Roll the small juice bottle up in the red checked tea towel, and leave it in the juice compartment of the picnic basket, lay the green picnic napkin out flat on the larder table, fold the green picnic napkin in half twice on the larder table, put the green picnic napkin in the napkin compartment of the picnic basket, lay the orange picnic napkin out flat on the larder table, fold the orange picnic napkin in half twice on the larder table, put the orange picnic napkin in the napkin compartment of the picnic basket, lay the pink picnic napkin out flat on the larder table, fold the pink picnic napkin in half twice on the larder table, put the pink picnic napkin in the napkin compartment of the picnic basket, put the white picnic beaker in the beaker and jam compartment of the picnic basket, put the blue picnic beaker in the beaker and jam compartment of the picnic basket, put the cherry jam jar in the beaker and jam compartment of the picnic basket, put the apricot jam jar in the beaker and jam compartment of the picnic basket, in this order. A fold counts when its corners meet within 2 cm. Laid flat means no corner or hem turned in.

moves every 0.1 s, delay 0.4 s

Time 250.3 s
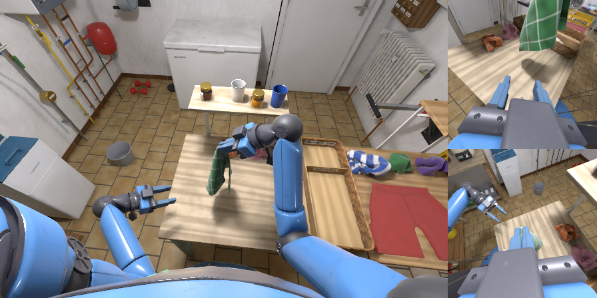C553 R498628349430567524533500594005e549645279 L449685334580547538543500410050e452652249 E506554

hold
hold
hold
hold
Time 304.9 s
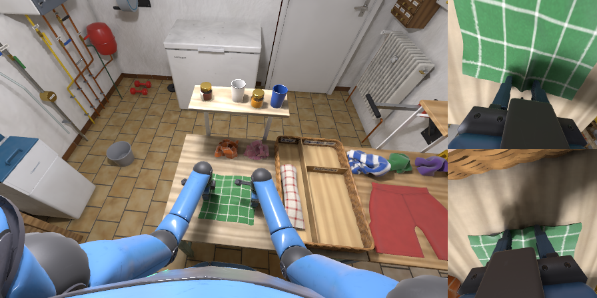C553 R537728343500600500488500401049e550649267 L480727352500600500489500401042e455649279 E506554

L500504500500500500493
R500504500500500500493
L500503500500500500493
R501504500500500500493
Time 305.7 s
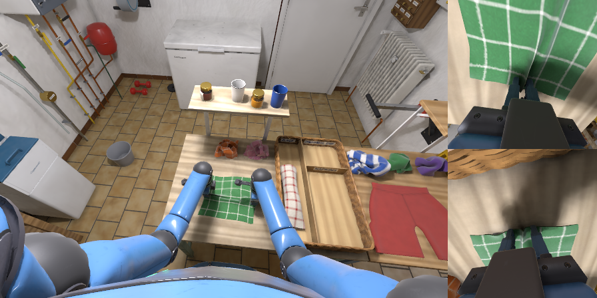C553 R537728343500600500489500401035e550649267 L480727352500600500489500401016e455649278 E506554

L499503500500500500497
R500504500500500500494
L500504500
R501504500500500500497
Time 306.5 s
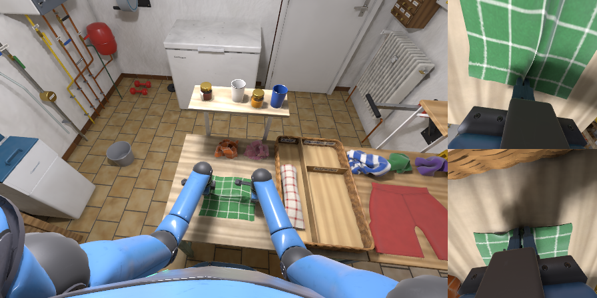C553 R537728343499600500489500401009e550650267 L480727352500600501489501401002e455649278 E506554

L500503500
hold
R500504500500500499504
L500504500
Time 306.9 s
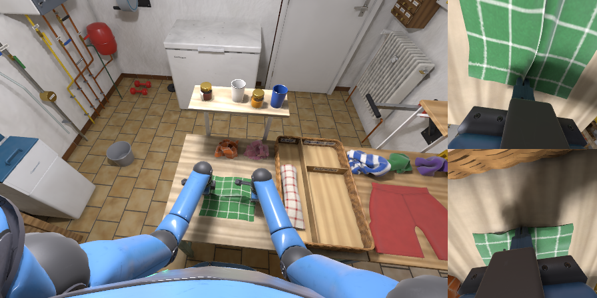C553 R537728343499600500489500401002e550649267 L480727352500600500489500401002e455649278 E506554

hold
hold
hold
hold
hold
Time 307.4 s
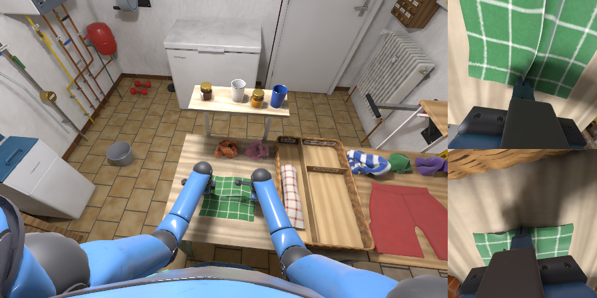C553 R537728343500600500489500401002e550649267 L480727352500600500489500401002e455649279 E506554

R500503500
R500502500 L500503500
R500500500 L500500501
R501497501 L500497501
R500492502 L500492502
R500487502 L499488501
R501486501 L498486501
R501486501 L498486501
R501486502 L499485502
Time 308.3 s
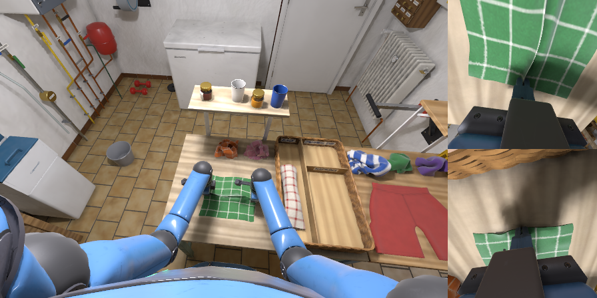C553 R537727342500600500489500401002e550649266 L480726351500600500489500401002e455649277 E506554

R501485504 L499484503
R500484506501500500500 L498483504501500500500
R499483507502500500500 L498482505502500500500
R499483507503500500500 L499483507503500500500
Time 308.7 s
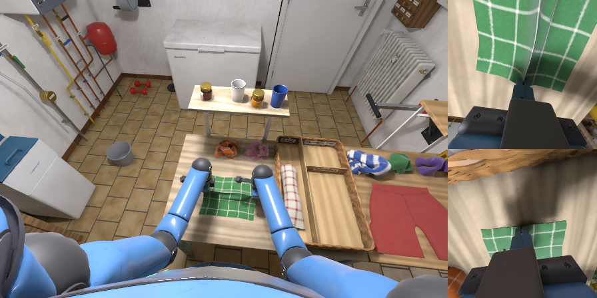C553 R537721343500600500489500401002e551650266 L479721352500600500489500401002e455650277 E506554

R500482508504500500500 L499483508504500500500
R500481510505500499500 L498481509505500500500
R499480511505500499500 L498481509505500500500
R499480511504500499500 L499482509504500499500
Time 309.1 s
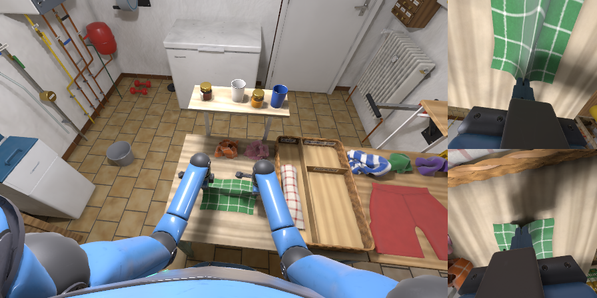C553 R537713346500600502489502401002e550649266 L479712354501600502489502401002e454650277 E506554

R499481510504500500500 L499482509504500499500
R499481510504500500500 L499482509504500500500
R499482509504500499500 L499483509504500500500
R499486508504500499500 L500486508504500500500
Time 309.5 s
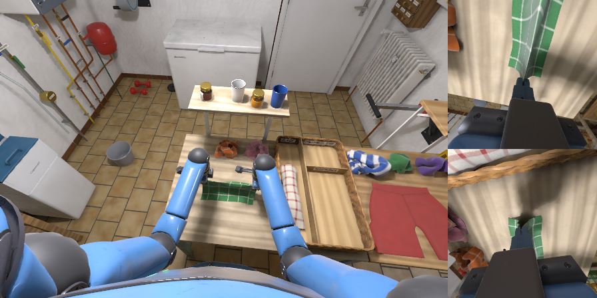C553 R537706350501600508489508401002e550649266 L478705358501600508489508401002e454650276 E506554

R500491505503500500500 L500490505503500500500
R501495503 L500494502
R501498501 L500497501
hold
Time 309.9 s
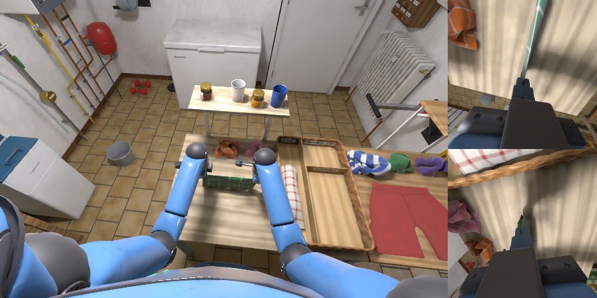C553 R537697355502599515489515402002e550649268 L478696362502599515489515402002e454649277 E506554

hold
hold
hold
hold
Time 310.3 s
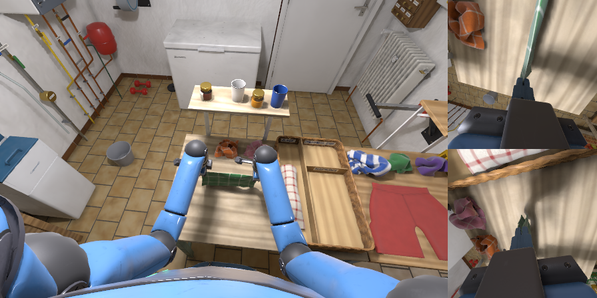C553 R537695356501599517489517402002e550649268 L478694364502599517489517402002e454649278 E506554

hold
hold
hold
hold
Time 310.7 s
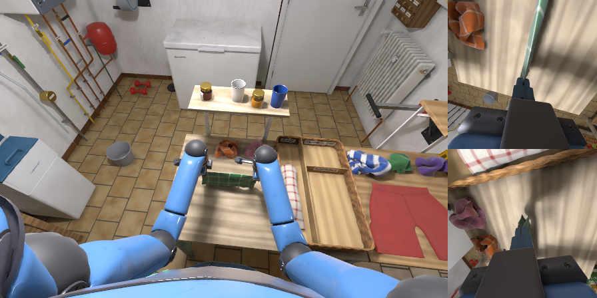C553 R537695356501599517489517402002e550649268 L478694363502599517489517402002e454649278 E506554

hold
hold
hold
hold
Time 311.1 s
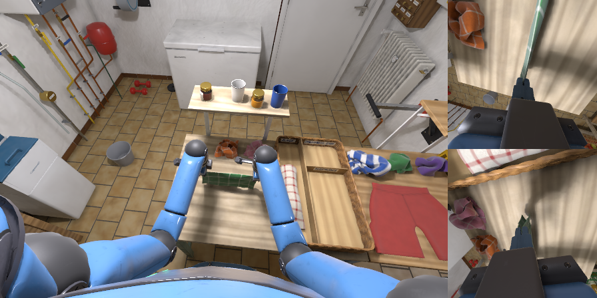C553 R537695356501599517489517402002e550649268 L478694363502599517489517402002e454649278 E506554

hold
hold
hold
hold
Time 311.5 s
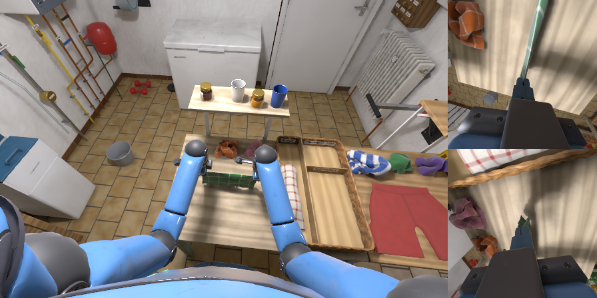C553 R537695356501599517489517402002e550649268 L478694363502599517489517402002e454649278 E506554

R500500499 L500500499
R500501498501500500500 L500502498501500500500
R500504496503500500500 L499505496503500500500
R499508494505500499500 L499508493505500499500
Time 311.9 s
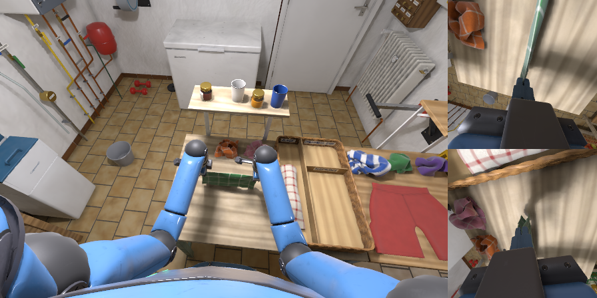C553 R537695356501599517489517402002e550649268 L478694363502599517489517402002e454649278 E506554

R499511490507500499500 L499512488507500499500
R498515486508500499500 L498516485508500499500
R498516485509500499500 L498516484509500499500
R498516485509500499500 L498514484509500499500
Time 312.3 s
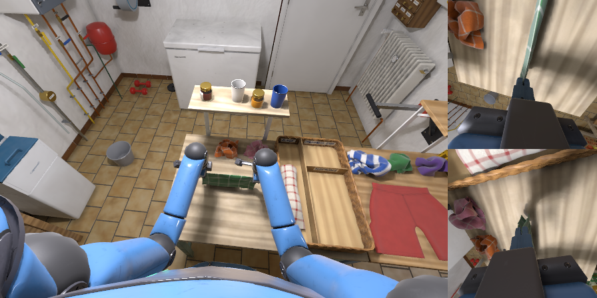C553 R537697354502598521489521403002e550650264 L478697362503598521489521403002e453650273 E506554

R498517484509500499500 L498515484509500499500
R498517483509500499500 L498516483509500499500
R498516482509500500500 L499516483509500499500
R498515482509500500500 L500515483509500499500
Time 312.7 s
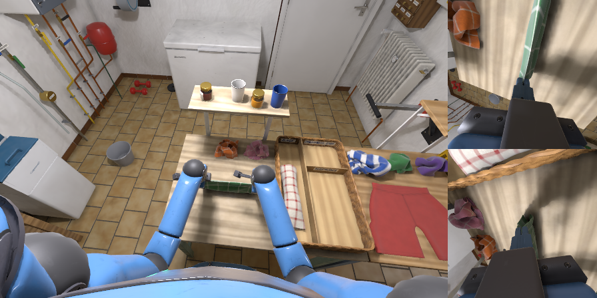C553 R536704349504594533489533406002e552652251 L477703355504594533489533406002e449652260 E506554

R498515482509500499500 L499516483509500499500
R498516483509500499500 L498516483510500499500
R498516483510500499500 L497516483510500499500
R498515483510500499500 L497516483510500499500
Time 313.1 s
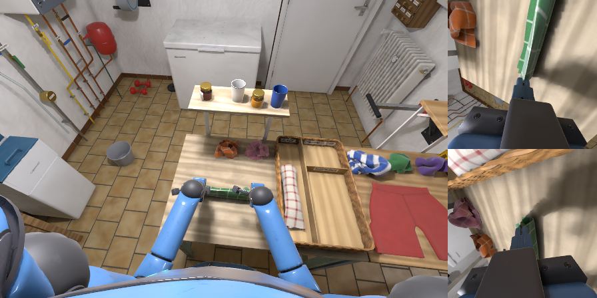C553 R535710342505590544490544411002e555653241 L476710348505590544490544411002e445652249 E506554

R498514483509500499500 L498515483509500499500
R499513485508500499500 L498512483508500499500
R499511485507500500500 L498510484506500499500
R499509485505500500500 L498509486504500499500
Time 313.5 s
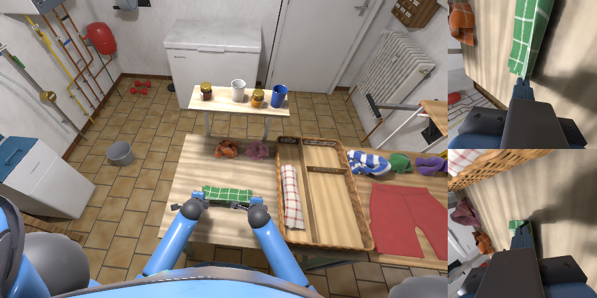C553 R534718334506582557491557418002e560652230 L475717341506582557491557418002e440651238 E506554

R499506489 L498506489502500500500
R499503493 L499503492501500500500
R500501496 L500501496
R500501498 L500501498
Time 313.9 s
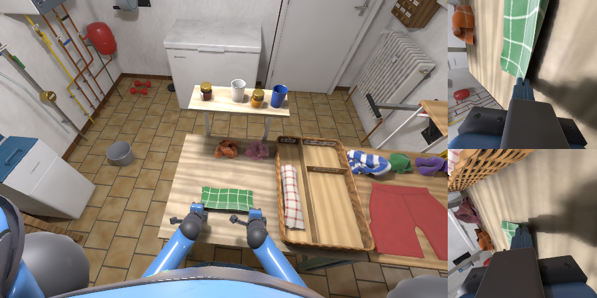C553 R533723327507575566491566425002e565650224 L474722334508575565492566425002e434648231 E506554

hold
hold
hold
R500500500500500500516 L500500500500500500516
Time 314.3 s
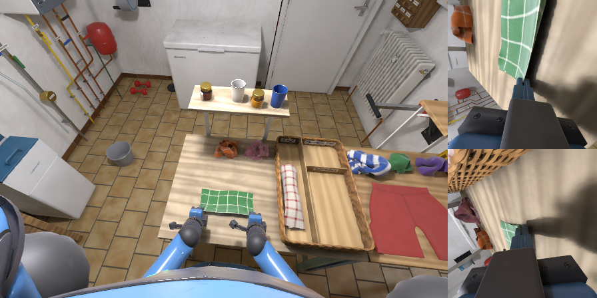C553 R533724324507574566491567426002e567649222 L474724331508574566492567426002e432648229 E506554

hold
hold
hold
hold
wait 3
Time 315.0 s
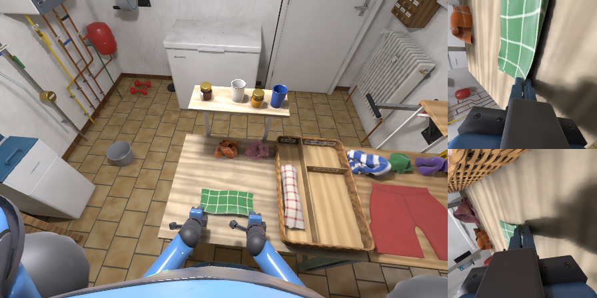C553 R533724324507574566491567426015e567649222 L474724331508575566492567426015e432648229 E506554

hold
R501499499 L500499499
R500498498 L499498498
R500496497 L499496496
R500494495 L500494494
R499492493 L500493493
R499491492 L499491493
R499490492 L499491492
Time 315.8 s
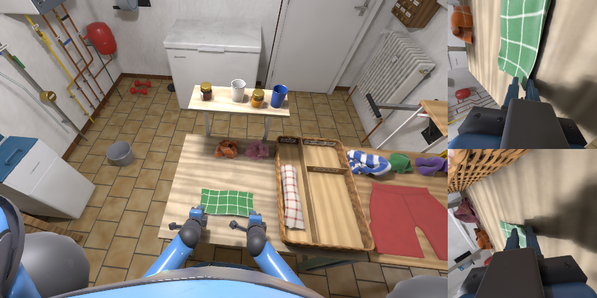C553 R533724324507574566491567426018e567649222 L474723330508574566492567426018e432647228 E506554

R500492493 L500492493
R499494495 L500494494
R499496497 L500496496
R500498498 L500498499
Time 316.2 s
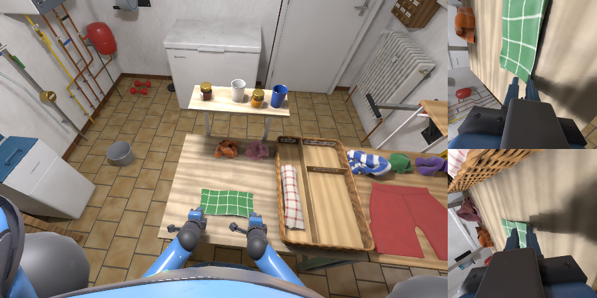C553 R533720320507574566491567426018e571648219 L474719326508574566492567426018e428646226 E506554

hold
L500499500
hold
hold
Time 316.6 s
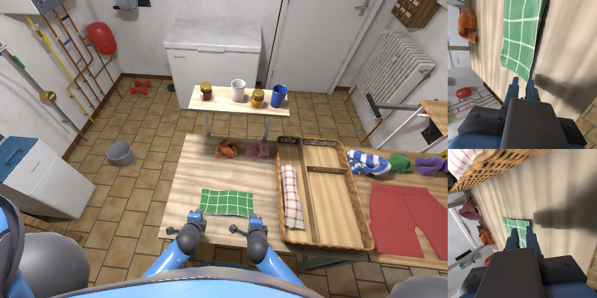C553 R532718318507574566491567426018e572647218 L474717325508574566492567426018e426645225 E506554

hold
R500499500500500500538 L499500500500500500532
R499499501500499499500 L499499501500499500500
R497499502498496498500 L497497502499497498500
R495498503496494497500 L495495502498496497500
R494496505494491495500 L491493503496494496500
R492495507492488494500 L489491504495492495500
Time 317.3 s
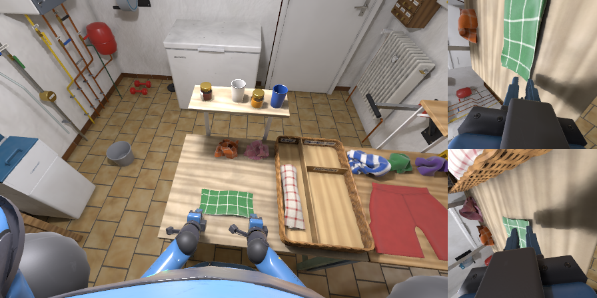C553 R532718318507574566491567426018e572647218 L473717325508574566492567426018e426645224 E506554

R491494508491488494500 L488491505495491494500
R492494508491488493500 L487490506495491494500
R492494507492487493500 L487490506496491494500
R492494506492487494500 L488491505496492494500
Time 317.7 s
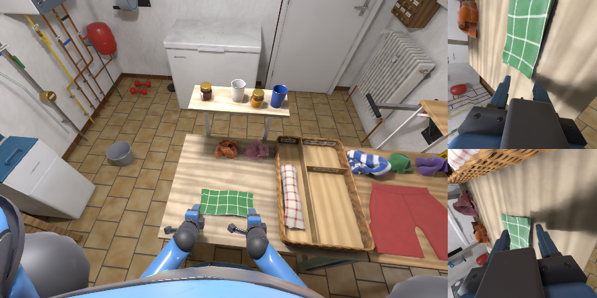C553 R531717320505578563502563422056e570648219 L471715326507576564500564423050e428645223 E506554

R493494506491488493500 L487491504495492494500
R492494507491488493500 L487490504495491494500
R491494507491487493500 L487490504495490494500
R492495507492486493500 L487492504495490494500
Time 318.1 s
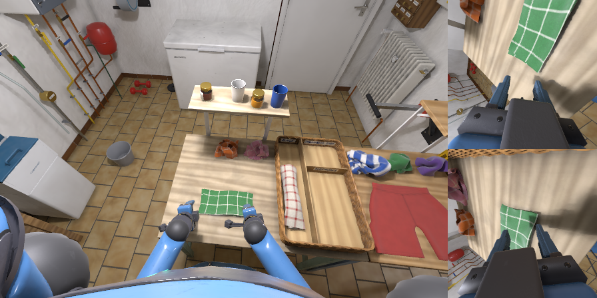C553 R527714323502585552523551417056e565650224 L465711328506580559516558420050e434645221 E506554

R492497508492486494500 L488492504495490495500
R491499508492486495500 L489492505496490495500
R490500508493485496500 L490494506496489494500
R490502507493485497500 L490495506496488494500
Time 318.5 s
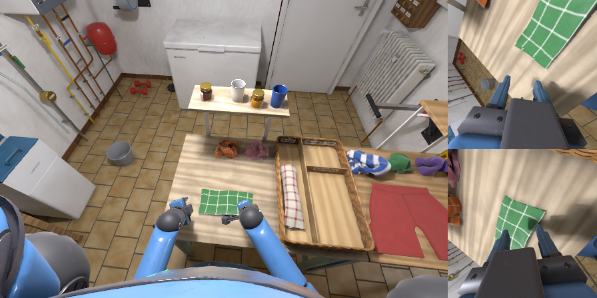C553 R523712326502591541544536418056e560652232 L460707330506584554532549419050e440646221 E506554

R490503507494485498500 L491495506497488495500
R490503508494484498500 L491495505497489495500
R489503507493484498500 L490495505497489495500
R490503507493484498500 L490495505497488495500
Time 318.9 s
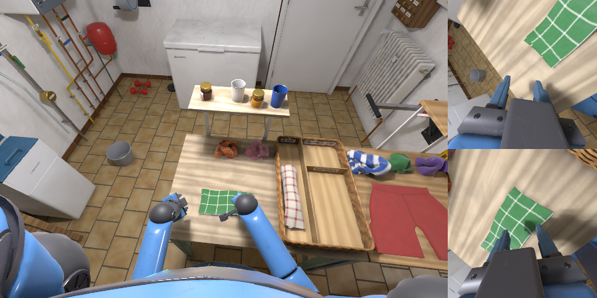C553 R519711330501596529567521429056e554653243 L454703333505588548552539424050e445648225 E506554

R490503507494485498500 L491495505497489495500
R490503507494485498500 L491495506497489495500
R490504507494485498500 L492496505497489495500
R490504507494485498500 L492496505497489495500
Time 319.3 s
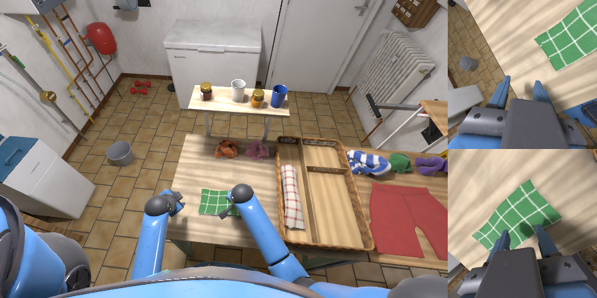C553 R515713333499598520581513443056e551652249 L450701335504589545565532431050e447649228 E506554

R490503506494485498500 L492495505497489495500
R491503506494485498500 L492495505497489495500
R493502506495488499500 L493497504498491496500
R495501504497491499500 L495498503498494497500
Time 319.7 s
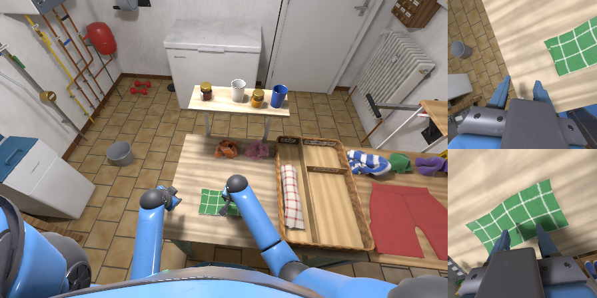C553 R510714336498599511593506463056e547651258 L446699337504591542579523443050e448650233 E506554

R498501502498495499500 L498498502499496499500
R499500501
R500499500500500500500 L500499499500500500500
hold
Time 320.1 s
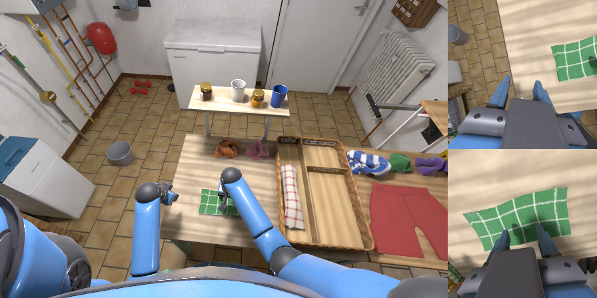C553 R506716339499600501599501485056e542648268 L443698339505592538589514456050e449651238 E506554

hold
hold
hold
R500501500
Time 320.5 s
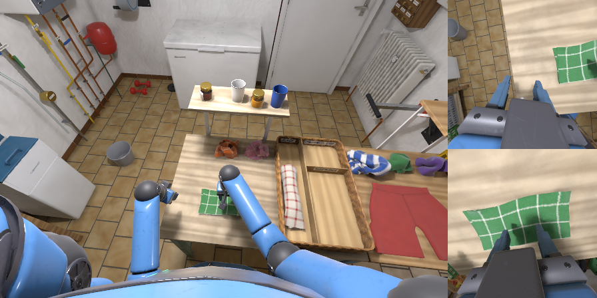C553 R506716340500600500599500488056e541648269 L442697340504593538590513458050e449651238 E506554

R500504500
R500507500
R500510500
R500512501
R500513502
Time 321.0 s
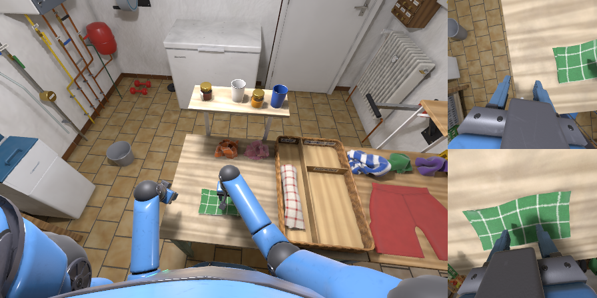C553 R506717340500600500599500488056e541648269 L442697340504593538590513458050e449651238 E506554

R500513502
R500511501 L500500500
R501508500
R501504500
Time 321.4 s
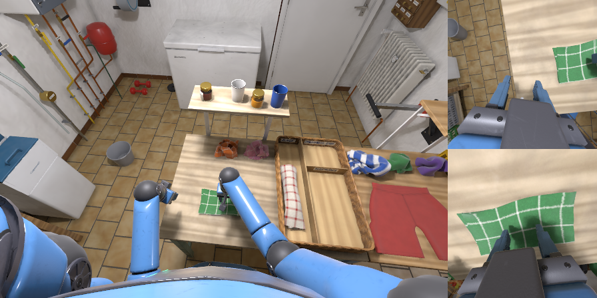C553 R506721340500600500599500488056e541648269 L442697340504593538590513458050e449651239 E506554

R500502500
hold
hold
hold
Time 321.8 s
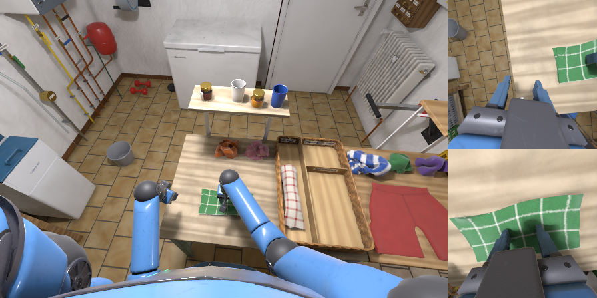C553 R506726340500600500599500488056e540647271 L442697340504593537590513458050e449651238 E506554

R500501500
R500504500
R500505500
R500504500
R500504500
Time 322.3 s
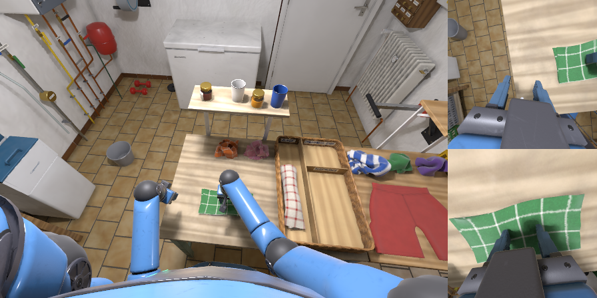C553 R506726340500600500599500488056e540647271 L442697340504593538590513458050e449651238 E506554

R500505500
R500504500
hold
R500503500
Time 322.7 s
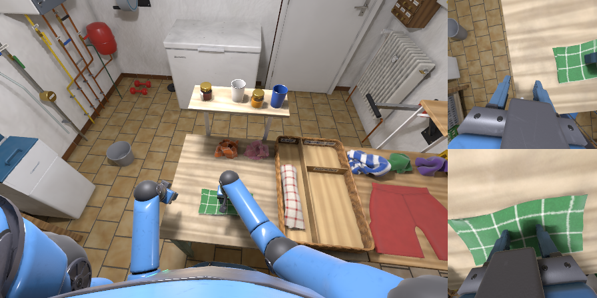C553 R506728341500600500599500488056e540647272 L442697340504593538590513458050e449651239 E506554

hold
hold
hold
R500503499500500500493
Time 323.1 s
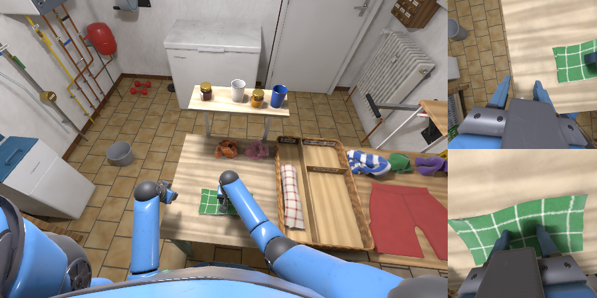C553 R506728341500600500599500488056e540647272 L442697340504593538590513458050e449651239 E506554

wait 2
R500503500500500500504
R501503499500500500493
hold
R501503499500500500493
R500504499500500500504
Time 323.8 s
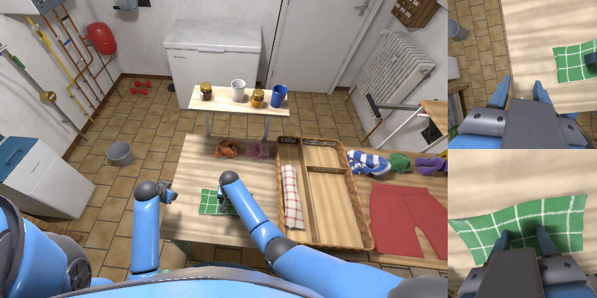C553 R506728341500600500599500488050e540647272 L442697340504593538590513458050e449651239 E506554

R500504499500500500493
hold
R501503499499500500493
R501503499499500500504
